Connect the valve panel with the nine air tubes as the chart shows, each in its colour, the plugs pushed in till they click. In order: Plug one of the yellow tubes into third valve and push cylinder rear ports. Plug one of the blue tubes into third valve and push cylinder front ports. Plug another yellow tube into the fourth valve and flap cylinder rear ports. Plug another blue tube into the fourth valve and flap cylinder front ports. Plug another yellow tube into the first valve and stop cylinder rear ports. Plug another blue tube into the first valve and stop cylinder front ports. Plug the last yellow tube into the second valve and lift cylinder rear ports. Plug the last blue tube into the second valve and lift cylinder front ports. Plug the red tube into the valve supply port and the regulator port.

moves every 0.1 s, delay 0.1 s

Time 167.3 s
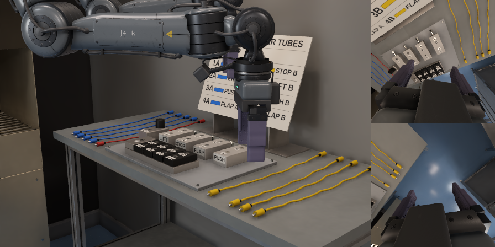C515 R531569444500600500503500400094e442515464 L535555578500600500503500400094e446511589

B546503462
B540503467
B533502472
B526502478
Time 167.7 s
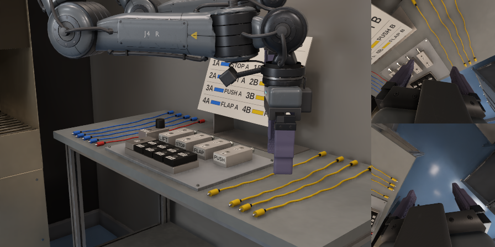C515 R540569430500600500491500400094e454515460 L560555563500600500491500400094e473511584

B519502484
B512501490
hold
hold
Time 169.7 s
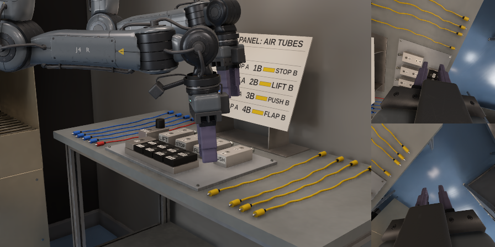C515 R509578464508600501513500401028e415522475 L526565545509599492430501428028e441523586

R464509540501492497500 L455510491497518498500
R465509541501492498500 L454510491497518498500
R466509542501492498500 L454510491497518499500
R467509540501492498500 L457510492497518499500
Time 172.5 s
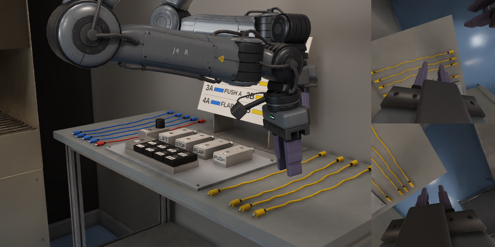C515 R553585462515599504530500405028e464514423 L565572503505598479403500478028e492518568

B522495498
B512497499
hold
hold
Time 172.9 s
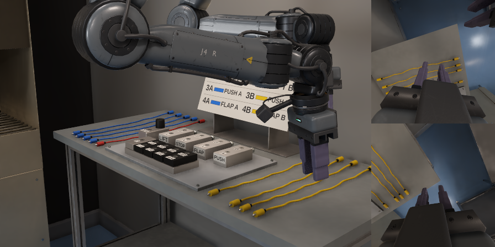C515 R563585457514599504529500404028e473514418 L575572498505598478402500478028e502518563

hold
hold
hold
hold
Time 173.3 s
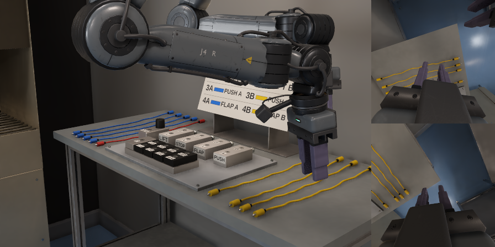C515 R562585457514599504529500404028e473514418 L574572498505598479402500478028e502518564

R498502504500499501500 L505504505503503501500
R496504508499498502500 L511509511507506501500
R495505511499497503500 L517513516511509501500
R493507513499496504500 L519515521513511502500
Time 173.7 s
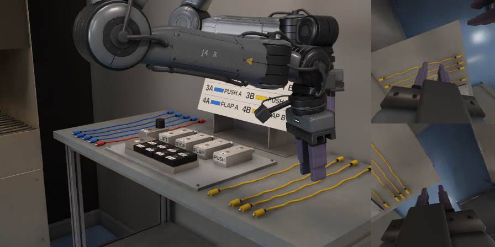C515 R561586459513599504531500405028e475515417 L576574500503599483401500483028e504519562

R492508515499496505500 L520516522513512502500
R492507515498496505500 L520517521514512500500
R493507515498496504500 L520517521514512499500
R493507515498495504500 L520517522514511499500
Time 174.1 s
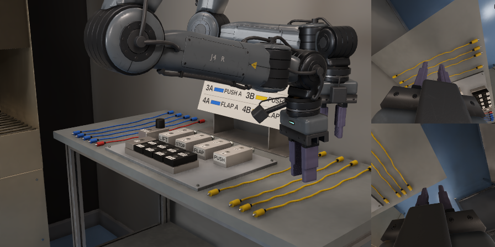C515 R558589465506600502536500407028e479517417 L585582509500600503400500500028e518522563

R492508515498495505500 L519517521513511499500
R493507515499496505500 L519517522513512498500
R492507515499496504500 L519517522513512498500
R492507515498496504500 L518517522513511497500
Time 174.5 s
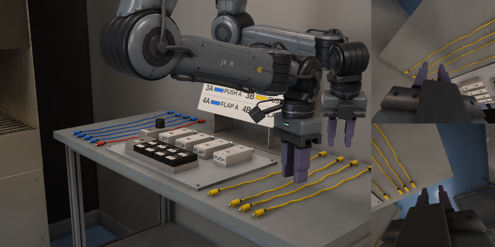C515 R555593471499600499543500410028e485519419 L594589519505597523402501518028e534522571

R492507515498496504500 L519517522513511496500
R492508516498496504500 L520517524513512496500
R492509516498495505500 L520516523512512495500
R493508515497495505500 L520515524512512495500
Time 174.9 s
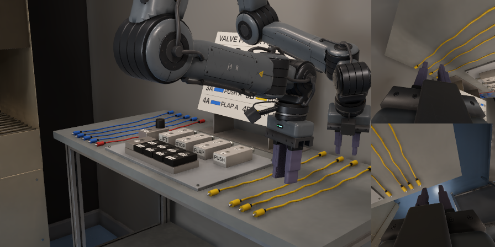C515 R551596478494600496548499412028e490520421 L602597529516590541406500535028e551518577

R492509515497496506500 L521514526512511494500
R493511515497496506500 L522513526511512494500
R494513515496496507500 L524511528511512493500
R495514514495496507500 L525509530511512493500
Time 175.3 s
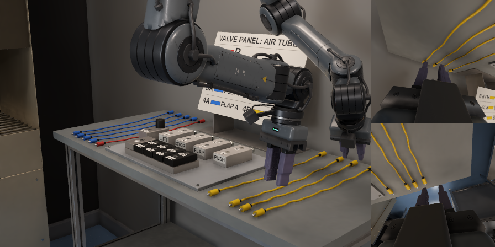C515 R548600485486599491554500416028e495522428 L611603540532579552414500552028e568511579

R496516513495496508500 L526508531510512493500
R496516512495496508500 L525508530509512493500
R497512510496497507500 L522506525507510493500
R499508507497498505500 L515504517505507495500
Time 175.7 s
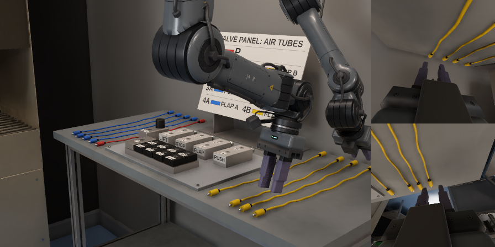C515 R546607491475595482559500419028e503523438 L623607553550566556425500567028e580504578

R499505503 L507502508503504498500
hold
L500500499500500500500
hold
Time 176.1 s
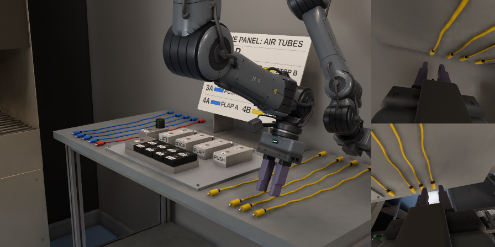C515 R546610492471593479561500421028e506523442 L627608558557560556430500572028e583502577

R500500500 L500501500
R498503499 L503504502500504500500
R495507497499499500500 L507507503500507500500
R494511496 L509510504500508500500
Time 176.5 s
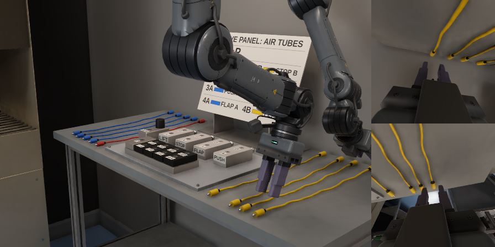C515 R545611492471593478561500421028e506523442 L628609559559560554433500574028e584501577

R495515496500499500500 L508514504500507500500
R495517496 L507517504
R495518496 L507518504
R496515497 L505515503
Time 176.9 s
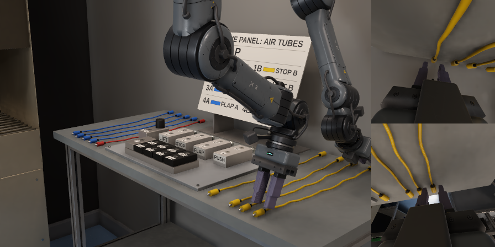C515 R543617490472593478562500422028e506523442 L632616561563560549439500579028e585502572

R498510499 L503511503
R499505500
L501502501
R500502500500500499472 L501502501500500500472
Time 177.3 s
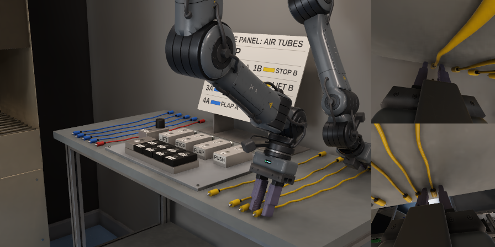C515 R542621490472593478562500421028e507523443 L633619561563560549439500579028e583504568

hold
hold
hold
R500502498500500500500
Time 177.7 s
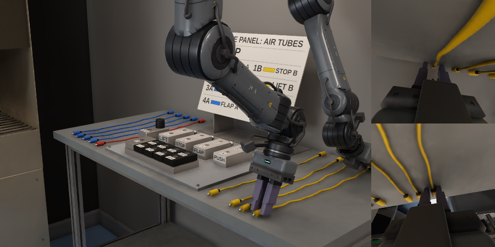C515 R542621490472593478562500422014e507523443 L633619561563560549439500579026e583504568

hold
hold
hold
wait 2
R500494497502500496500 L498495500497500504500
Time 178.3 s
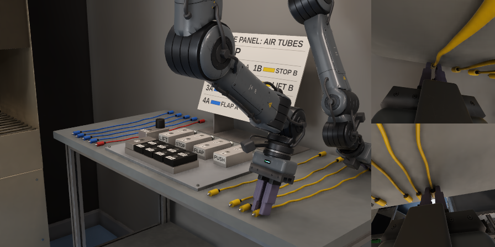C515 R542621490472593478562500422014e507523443 L633619561563560549439500579014e583504568

R498485496505500492500 L495486498494499508500
R496477497508500490500 L492478494491498511500
R495473496510500488500 L489475492489497513500
R495474495510500488500 L488476491489495514500
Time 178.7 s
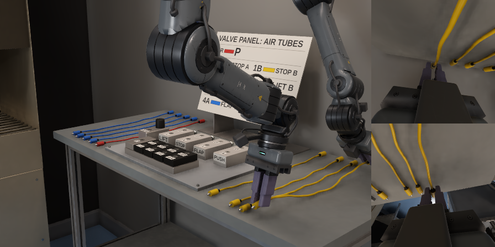C515 R541613489484598487562499421014e500523434 L630613559554572543437500578014e587498578

R495478494509499489500 L486480490489494513500
R495481494509499489500 L485483490489493512500
R495483494509499489500 L484485491488491512500e493496516
R495484493508499490500 L484487491488491512500
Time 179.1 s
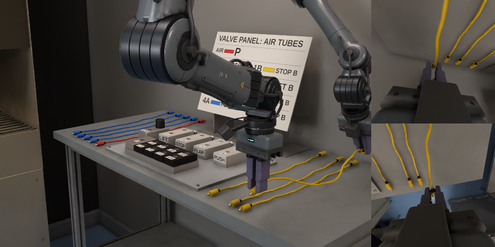C515 R539604486501600501563500422014e492520416 L624604555535587534430500572014e585493592

R496485493508499490500 L484488491489491511500
R496485494508499490500 L482489491488490510500
R495485494508499491500 L481489491488490510500
R497485494508499491500 L481488491488491510500
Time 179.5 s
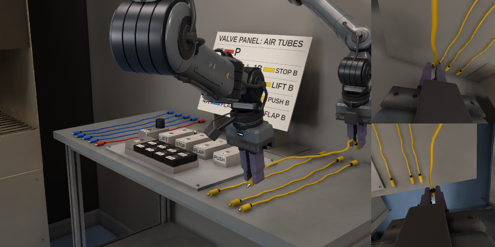C515 R537597483516598513564500423014e491514401 L616599551516596521420501561014e582492598

R499485494508499490500 L479488489487491509500
R502486496508499489500 L475487487487490508500
R503486499509499489500 L470487486487489508500
R506486500509499490500 L467486484487489507500
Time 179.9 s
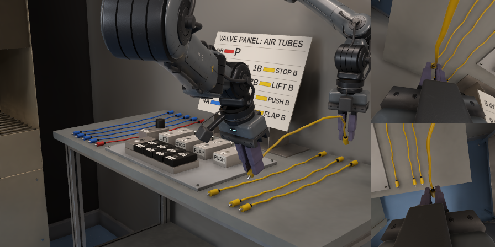C515 R537590481530592525565500424014e490509391 L606593546502600503412500548014e578490604

R507486500509499490500 L465486483487489506500
R509486501510499489500 L463486482486489505500
R509486501510499489500 L462486482486489505500
R509486500509499489500 L461486482486489505500
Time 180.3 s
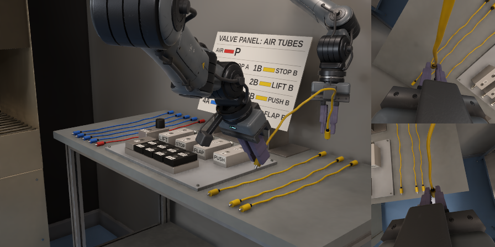C515 R540584481543582538566500425014e488504385 L590587539494598482405500532014e570487613

R509487500509499490500 L464486482486489504500
R507490501508499492500 L470489486489491503500
R505493501505499494500 L479492491492493501500
R503496500502499496500 L489496495
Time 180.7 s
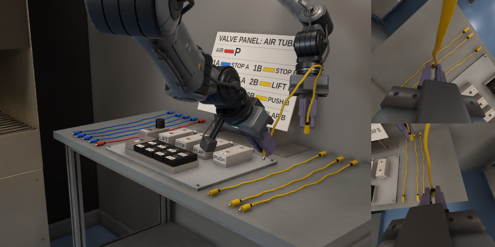C515 R543579482553570548567500426014e487501381 L576581532493593464402500518014e562483621

hold
hold
hold
hold
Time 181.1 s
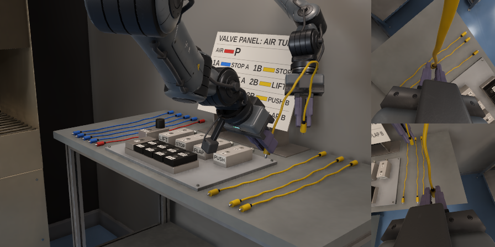C515 R544578482554568549568499426014e487500380 L574581531494592462401500516014e560482622

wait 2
B498502501
B492506502
B484512504
B476519507
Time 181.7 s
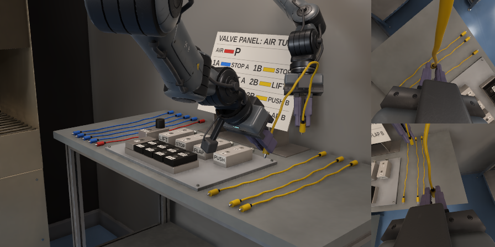C515 R543578483554568549568499427014e487500382 L573581532494592462401500516014e558482624

B469525509
B462530511
B457534512
B452537514
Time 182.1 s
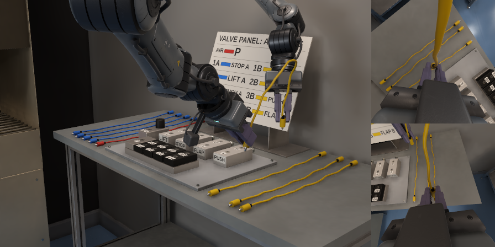C515 R533578496553568551570499428014e479500394 L561581546495592462401500513014e544482638

L500500501499500500500 B449539515
B448541515
B448541515
B449540515
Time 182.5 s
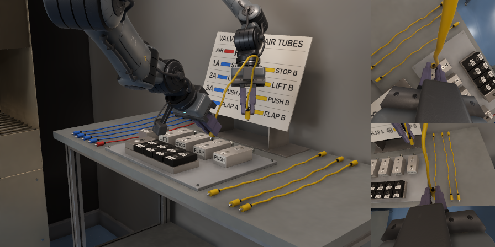C515 R514578519550568553573500432014e465500413 L540581570497592461400500509014e519482660

B451539514
B454536513
B459532511
B466527510
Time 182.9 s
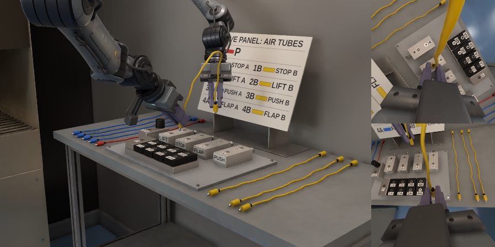C515 R495578540548568555576500435014e451500433 L519581593499592461400500504014e494482682

B473522508
B480516506
B487510504
hold
